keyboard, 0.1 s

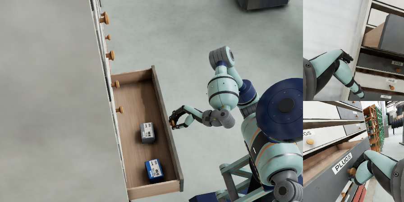R 32 1291 955, -78 59 -23, -38 -14 92, 14, tips 16 33 123, 19 63 125, 4 61 125, -12 58 122. L 41 1415 621, -60 54 60, 80 39 45, 96, tips 15 12 123, 21 -106 124, 4 -106 125, -13 -107 122. Camera 2524, -3 77 64, 100 4 0

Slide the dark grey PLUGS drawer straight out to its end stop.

R> d17 f1 w3 x13 thumb -1 -1 1
